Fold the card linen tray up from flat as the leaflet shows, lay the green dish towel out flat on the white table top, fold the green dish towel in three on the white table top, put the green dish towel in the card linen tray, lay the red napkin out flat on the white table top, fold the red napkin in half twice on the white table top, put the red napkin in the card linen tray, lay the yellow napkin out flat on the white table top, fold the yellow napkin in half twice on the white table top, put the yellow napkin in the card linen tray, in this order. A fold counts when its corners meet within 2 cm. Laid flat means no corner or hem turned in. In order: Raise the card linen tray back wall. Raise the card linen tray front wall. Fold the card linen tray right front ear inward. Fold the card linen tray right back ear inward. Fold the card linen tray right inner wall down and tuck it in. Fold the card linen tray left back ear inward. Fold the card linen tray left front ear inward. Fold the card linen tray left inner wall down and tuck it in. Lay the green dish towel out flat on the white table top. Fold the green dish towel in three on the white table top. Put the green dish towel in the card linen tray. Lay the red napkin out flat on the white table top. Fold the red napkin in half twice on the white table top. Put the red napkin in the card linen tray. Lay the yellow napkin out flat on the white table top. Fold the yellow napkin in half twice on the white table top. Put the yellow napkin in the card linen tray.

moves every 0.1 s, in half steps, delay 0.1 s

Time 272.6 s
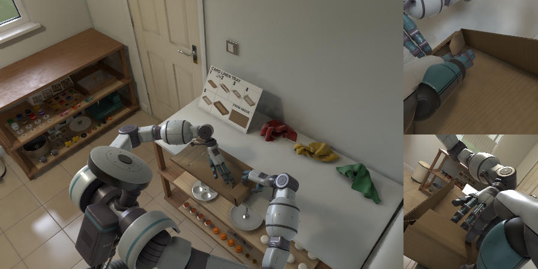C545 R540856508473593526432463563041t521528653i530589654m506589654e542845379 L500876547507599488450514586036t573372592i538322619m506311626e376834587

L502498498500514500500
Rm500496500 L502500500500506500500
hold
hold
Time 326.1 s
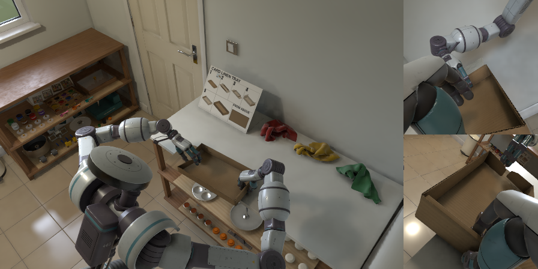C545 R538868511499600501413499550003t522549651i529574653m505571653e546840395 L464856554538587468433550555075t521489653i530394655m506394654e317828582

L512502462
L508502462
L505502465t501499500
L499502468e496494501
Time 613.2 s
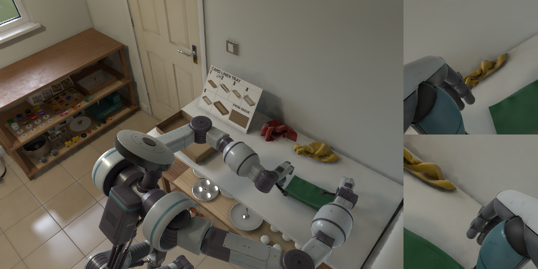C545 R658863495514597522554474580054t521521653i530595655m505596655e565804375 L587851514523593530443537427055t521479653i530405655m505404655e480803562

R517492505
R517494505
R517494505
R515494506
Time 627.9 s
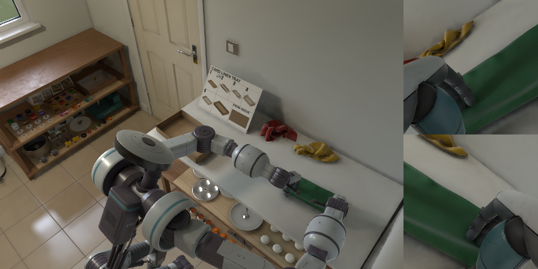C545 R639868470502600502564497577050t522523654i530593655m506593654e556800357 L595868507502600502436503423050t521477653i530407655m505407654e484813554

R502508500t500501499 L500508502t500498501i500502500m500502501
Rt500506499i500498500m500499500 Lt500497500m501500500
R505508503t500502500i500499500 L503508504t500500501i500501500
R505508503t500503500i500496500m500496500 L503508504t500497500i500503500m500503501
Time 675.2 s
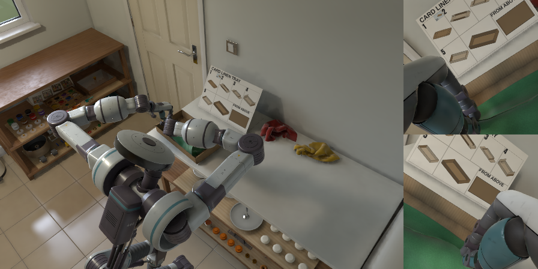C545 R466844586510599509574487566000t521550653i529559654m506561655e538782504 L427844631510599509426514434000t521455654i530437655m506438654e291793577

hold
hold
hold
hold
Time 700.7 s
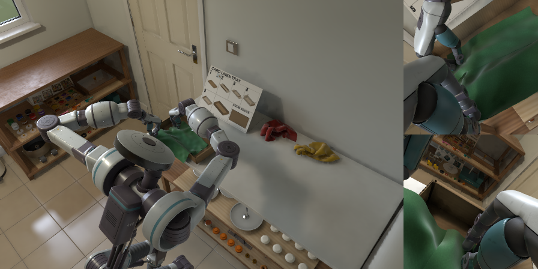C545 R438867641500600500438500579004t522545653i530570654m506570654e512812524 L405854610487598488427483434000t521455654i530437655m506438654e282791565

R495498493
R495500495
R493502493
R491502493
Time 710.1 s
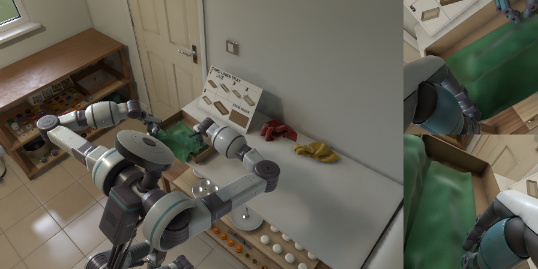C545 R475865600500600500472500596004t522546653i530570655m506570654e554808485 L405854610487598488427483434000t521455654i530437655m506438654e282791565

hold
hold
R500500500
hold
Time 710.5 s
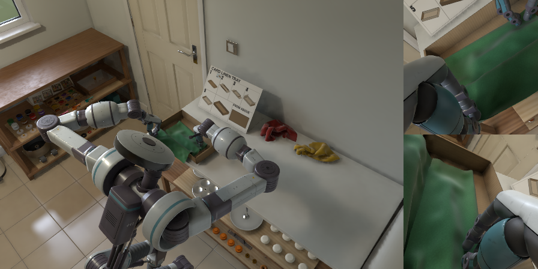C545 R475867600500600500472500596004t522546653i530570655m506570654e554808485 L405854610487598488427483434000t521455654i530437655m506438654e282791565

hold
hold
hold
R500502500
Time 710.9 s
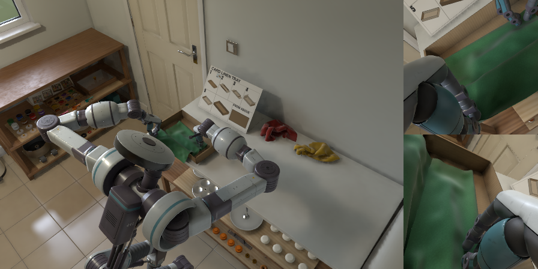C545 R475867600500600500472500596004t522546653i530570655m506570654e554808485 L405854610487598488427483434000t521455654i530437655m506438654e282791565

hold
R500504500
hold
R500504500
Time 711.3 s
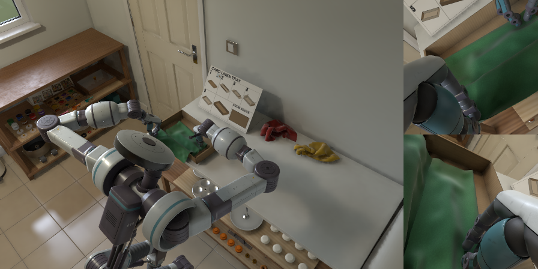C545 R475867600500600500472500596004t522546653i530570655m506570654e554808485 L405854610487598488427483434000t521455654i530437655m506438654e282791565

hold
R500504500
hold
R505504503t500500501
R509502507
R511502508
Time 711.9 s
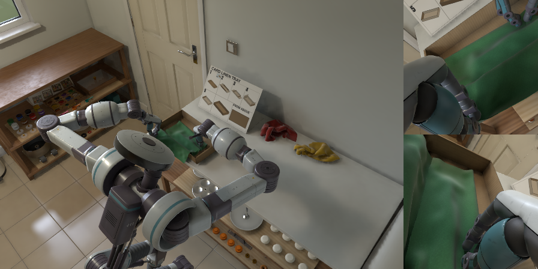C545 R475867600500600500472500596004t522546653i530570655m506570654e554808485 L405854610487598488427483434000t521455654i530437655m506438654e282791565

R512504510t499500500
R512504510
R512504510
R511502508
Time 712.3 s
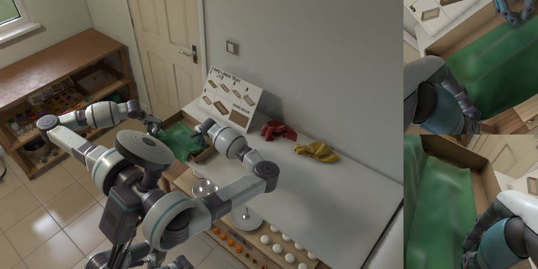C545 R477867602500600500472500596003t522546654i530570655m506570654e554808485 L405854610487598488427483434000t521455654i530437655m506438654e282791565

R511502508t498499500
R512502510
R510502511
R509504509
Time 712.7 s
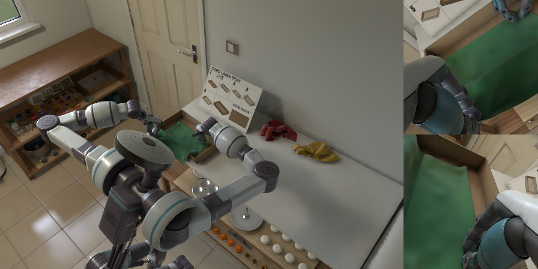C545 R479867604500600500472500596004t521546654i530570655m506570654e554808485 L405854610487598488427483434000t521455654i530437655m506438654e282791565

R511502508
R512502510
R512504510t500500499
R509502509
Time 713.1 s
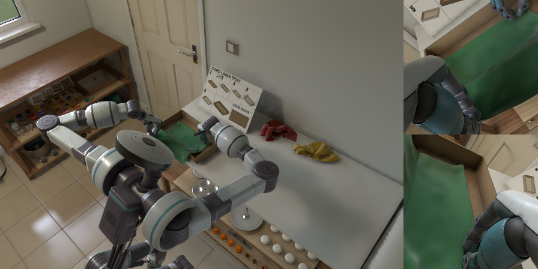C545 R481867606500600500472500596004t521546654i530570655m506570654e554809486 L405854610487598488427483434000t521455654i530437655m506438654e282791565

R509502509
R507502507
Rt500499500i500499500
Rt501503499i500497499m500499500
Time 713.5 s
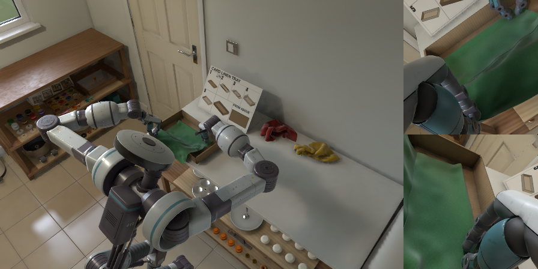C545 R483867607500600500472500596004t521546653i530570654m506570654e553809486 L405854610487598488427483434000t521455654i530437655m506438654e282791565

Rt501508498i500495498m500498499
Rt501510498i500494498m500497499
Rt501508498
hold
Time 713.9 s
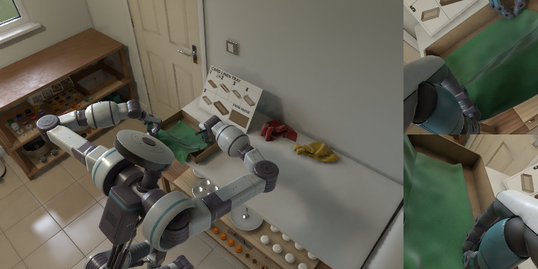C545 R483868607500600500472500596000t522551651i530566653m506568653e553809486 L405854610487598488427483434000t521455654i530437655m506438654e282791565

Rt500502499
Rt500499500i500499499
Rt500498501i500499500m500501501
Rt500498501i500501501
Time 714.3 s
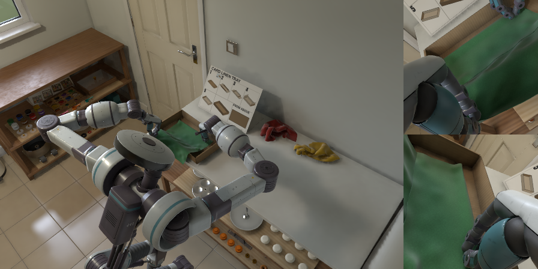C545 R483868607500600500472500596000t521551651i530566653m506567653e553809486 L405854610487598488427483434000t521455654i530437655m506438654e282791565

R500492498t500497501m500501501
R497472496t500496501i500503501m500503501
R497456494500502500500t500495501i500505500m500504500
R497454492498506500500t500492501i500508500m500507500
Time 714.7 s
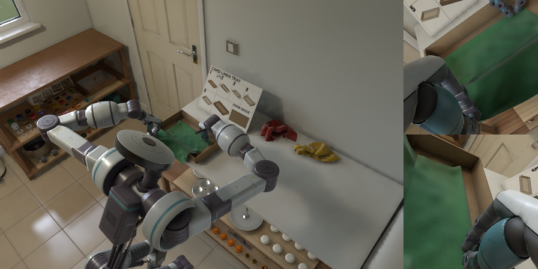C545 R483864607500600500472500596000t521548652i530568654m506569655e554808486 L405854610487598488427482434000t521455654i530437655m506438654e282791565

R496458486498514500500t500496501i500504500m500503500e504468499
R493460483498522500500t500495500i500505500m500504500
R492462477496526499500t500498500i500502500
R490464471496530499500t500495500i500505500m500505500
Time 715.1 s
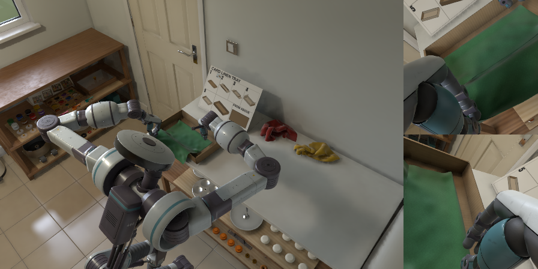C545 R482856604500600499484501599012t521542653i530574654m506575654e555802485 L405854610487598488427482434000t521455654i530437655m506438654e282791565

R486464464496532499500t500498500i500502500m500502500
R483466456494534501500t500495500i500505500m500504500
R481468452494534501500t500498500i500502500m500502500e500464500
R480472450494536499500t500495500i500505500m500505500
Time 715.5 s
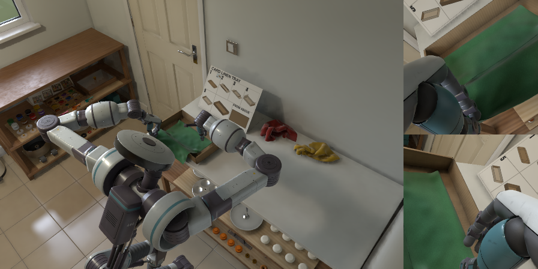C545 R479848596499600496507504600021t521537653i530579654m506579654e555796485 L405854610487598488427483434000t521455654i530437655m506438654e282791565

R479474453496536499500t500498500i500502500m500502500
R477478455494536499500t500496500i500504500m500504500
R477480457494536501500m500502500
R477482457496534501500t501497500i500503500m500503500e486474516
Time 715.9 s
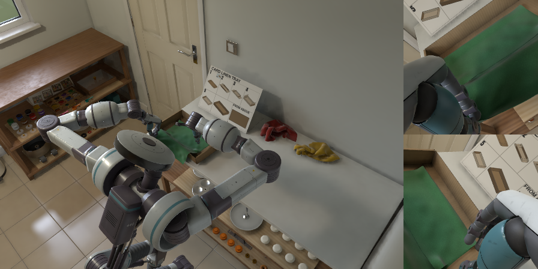C545 R475843586497600494532507594028t521534653i530583654m506583654e554791486 L405854610487598488427482434000t521455654i530437655m506438654e282791565

R475486457496532501500t501497500m500502500
R476490461496528499500i500502500m500502500
R474492463496526501500t500498500m500502500
R477494467496524501500
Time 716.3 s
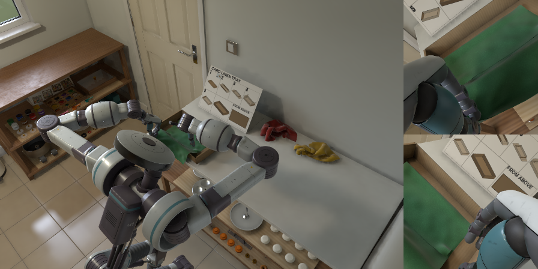C545 R470840577495600493552508585034t522531653i530585654m506585654e552787488 L405854610487598488427483434000t521455654i530437655m506438654e282791565

R477494469496522501500t500499500i500501500
R479496469496522499500t500499500e487486518
R482498474498518500500
R490498487
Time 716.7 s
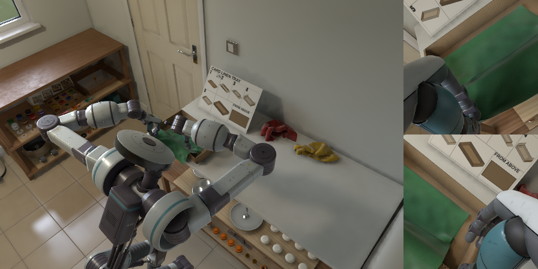C545 R466839571493600493566510575036t521530653i530586654m506586654e549785492 L405854610487598488427482434000t521455654i530437655m506438654e282791565

hold
hold
R500502500
hold
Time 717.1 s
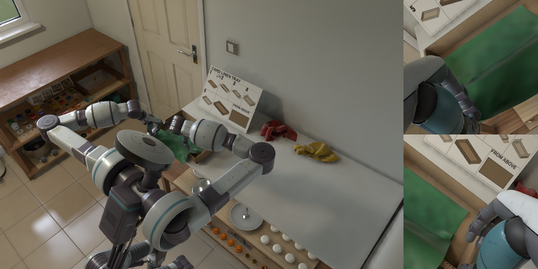C545 R465839570493599493567510573036t521530653i530586654m506586654e549785493 L405854610487598488427482434000t521455654i530437655m506438654e282791565

hold
hold
R498502498
hold
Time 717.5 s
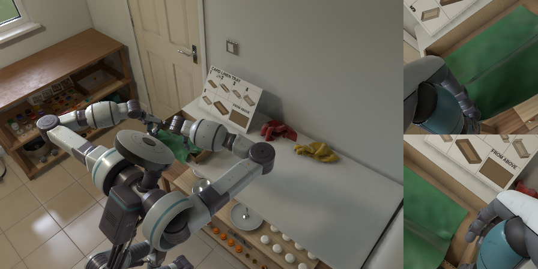C545 R465839570493599493567510573036t521530653i530586654m506586654e549785493 L405854610487598488427483434000t521455654i530437655m506438654e282791565

R500500500
hold
hold
hold
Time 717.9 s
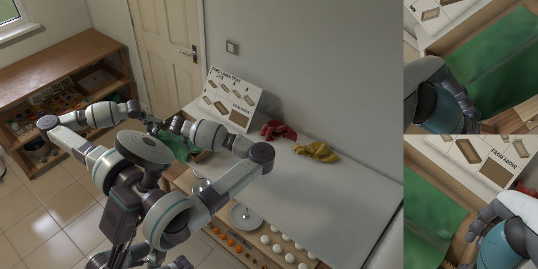C545 R465839570493599493567510573036t521530653i530586654m506586654e549785493 L405854610487598488427483434000t521455654i530437655m506438654e282791565

hold
hold
hold
hold
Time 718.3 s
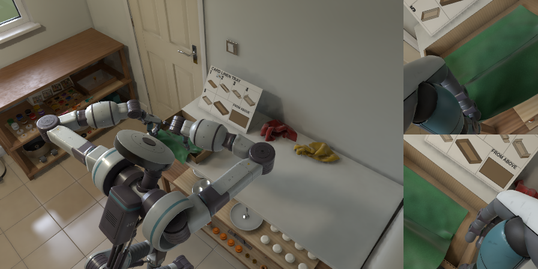C545 R465839570493599493567510573036t521530653i530586654m506586654e549785493 L405854610487598488427483434000t521455654i530437655m506438654e282791565

hold
hold
hold
hold
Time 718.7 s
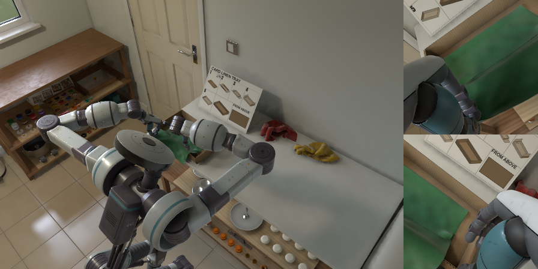C545 R465839570493599493567510573036t521530653i530586654m506586654e549785493 L405854610487598488427483434000t521455654i530437655m506438654e282791565

hold
hold
hold
hold
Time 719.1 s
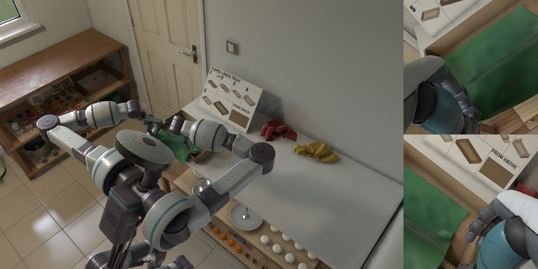C545 R465839570493599493567510573036t521530653i530586654m506586654e549785493 L405854610487598488427483434000t521455654i530437655m506438654e282791565

hold
hold
hold
hold
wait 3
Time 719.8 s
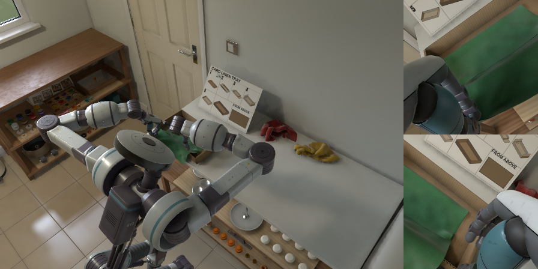C545 R465839570493599493567510573036t521530653i530586654m506586654e549785493 L405854610487598488427483434000t521455654i530437655m506438654e282791565

hold
hold
hold
hold
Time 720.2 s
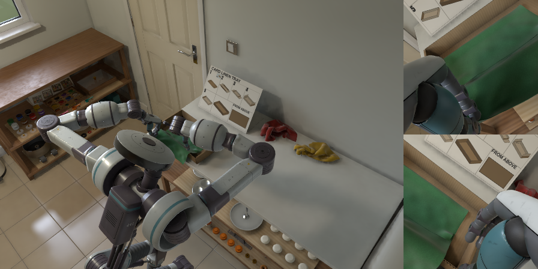C545 R465839570493599493567510573036t521530653i530586654m506586654e549785493 L405854610487598488427483434000t521455654i530437655m506438654e282791565

hold
hold
hold
hold
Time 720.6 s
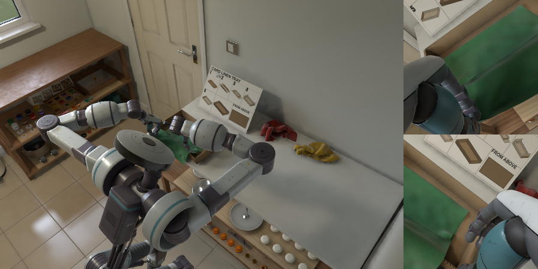C545 R465839570493599493567510573036t521530653i530586654m506586654e549785493 L405854610487598488427483434000t521455654i530437655m506438654e282791565

hold
hold
hold
hold
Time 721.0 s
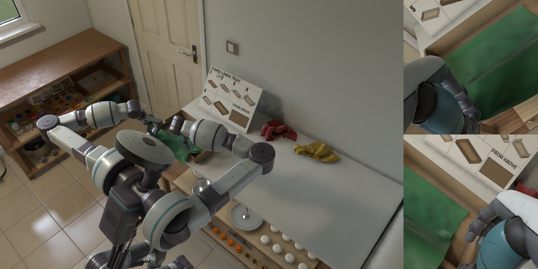C545 R465839570493599493567510573036t521530653i530586654m506586654e549785493 L405854610487598488427483434000t521455654i530437655m506438654e282791565

hold
hold
hold
hold
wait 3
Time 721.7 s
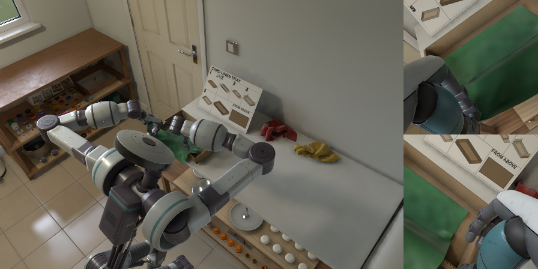C545 R465839570493599493567510573036t521530653i530586654m506586654e549785493 L405854610487598488427483434000t521455654i530437655m506438654e282791565

L500498500
L501492504500500498500
L503484508502500498500
L506476511504500497500
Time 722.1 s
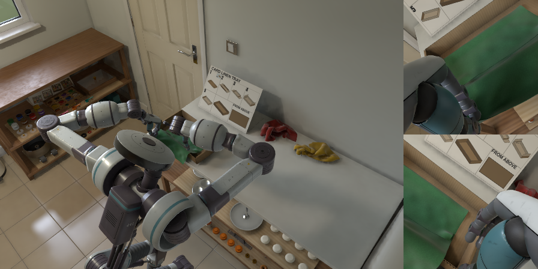C545 R465839570493599493567510573036t521530653i530586654m506586654e549785493 L405853610487599488427483434000t521455654i530437655m506438654e282791565

L508472515
L513472518502500498500
L515474520503500495500
L515476522503500495500
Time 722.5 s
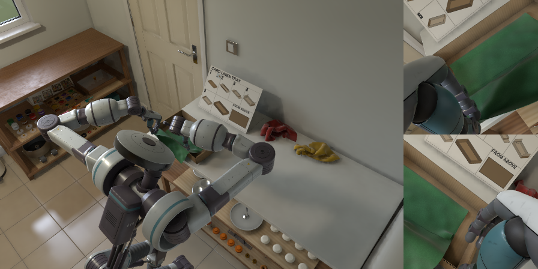C545 R465839570493599493567510573036t521530653i530586654m506586654e549785493 L406848613489599490426485434000t521455654i530437655m506438654e283791567

L513480522503500495500
L513484518
L513488516502500498500
L510492511
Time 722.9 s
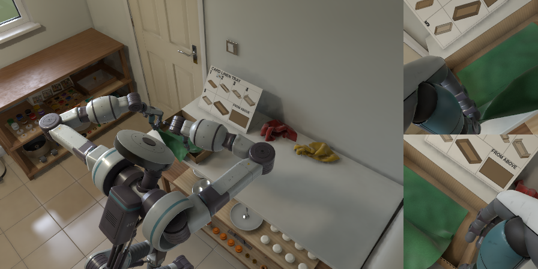C545 R465839570493599493567510573036t521530653i530586654m506586654e549785493 L409844617492599492426489434000t521455654i530437655m506438654e285791569

L505498503502500500500
hold
hold
hold
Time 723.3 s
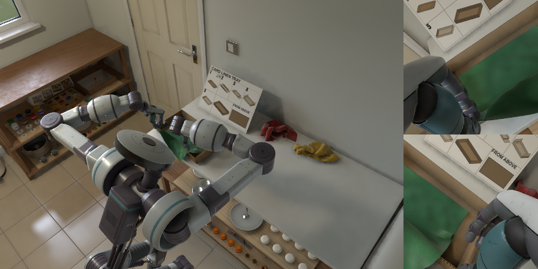C545 R465839570493599493567510573036t521530653i530586654m506586654e549785493 L411843619492599493426490434000t521455654i530437655m506438654e286791570

hold
hold
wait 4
R477502506505498495500t500497500i500502500m500503500
R453502513511496490500t500498500m500502500e463464538
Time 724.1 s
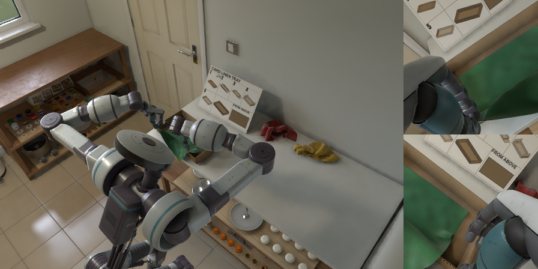C545 R465839570493600493567510573037t521529653i530587654m506587654e549785493 L411843619492599493426490434000t521455654i530437655m506438654e286791570

R440504517514496486500t500495500i500505500m500505500e451458550 Le500506500
R440506519518496485500t500498500i500502500m500501500e449470550
R440514519520494485500t500495500i500504500m500504500e445488553 L498500500
R442514521522494483500t500498500i500501500m500501500e443486553
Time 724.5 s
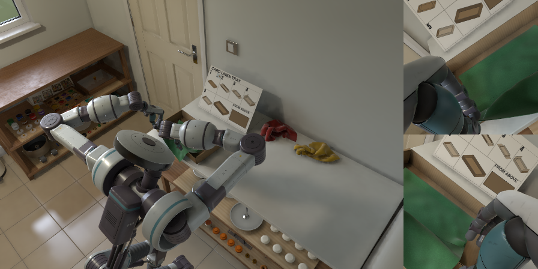C545 R453840574503600504565495576044t521526653i530591654m505590654e540779502 L411843619492599493426490434000t521455654i530437655m506438654e286792570

R446522518523492480500t500495500i500504500m500505500e437496554
R452528517525492480500t500499500i500501500m500501500e447520549
R464532516524492482500t500496500i500504500m500504500e459544539
R478538513520494485500t500499500i500502500m500501500e474564528
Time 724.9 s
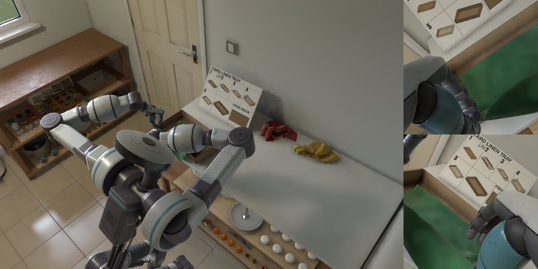C545 R443845579516597521559474577051t521522653i530594654m505594654e528779513 L410843619492599493426490434000t521455654i530437655m506438654e286792570

R492546513t500496500i500505500m500505500e488588516
R500558514t500499500i500501500m500501500e503610504
R506558513t500496500i500504500m500504500e507608495
R508552513502500500500t501493500i500506500m500506500e506592489
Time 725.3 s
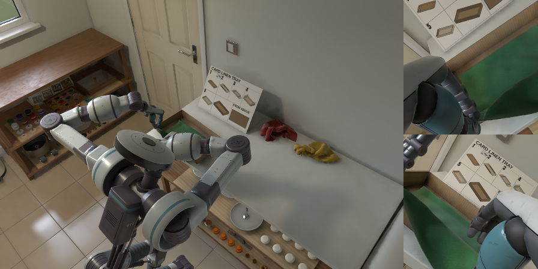C545 R442855582520594527556467576058t521519653i530597654m505597654e525796517 L411843619492599493426490434000t521455654i530437655m506438654e286792570

R509544509t501490500i500510500m500509500e506578487
R507536507t500489500i499511500m500511500e504552489
R509522509t500489500i499511500m500511500
R512506512t500489500i500510500m500510500
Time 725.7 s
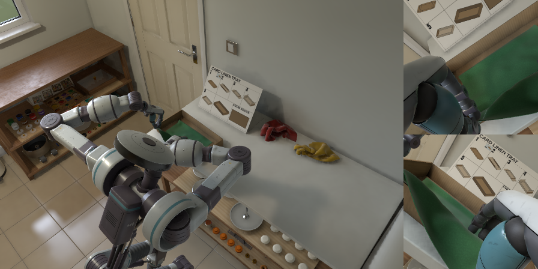C545 R443863584520594527556466576079t521508653i530609654m505608655e526812514 L411843619492599493426490434000t521455654i530437655m506438654e286792570

R516500512
R516498510
R516498510
R516498510
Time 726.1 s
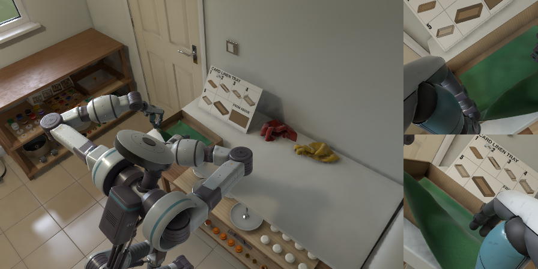C545 R446863586520594528556466576097t521499653i530616654m505616655e528812513 L411843619492599493426490434000t521455654i530437655m506438654e286792570

R513490508
R511480504t500501500e509482495
R509474503e508478497
R508472501t500502500i500498500m501499500
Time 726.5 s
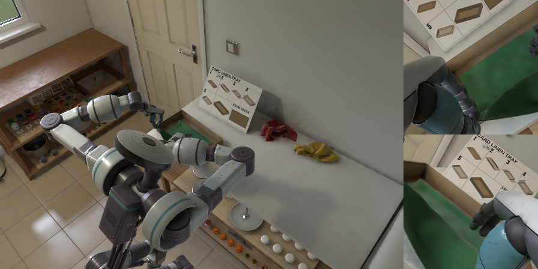C545 R449861588520594528556466576096t521499653i530617654m505616655e530811512 L411843619492599493426490434000t521455654i530437655m506438654e286792570

R506476499t500504501i500497501
R504478497t500502500i500498500m500499500
R502480498t500502500i500499500
R501482496t500506500i500496500m500498500
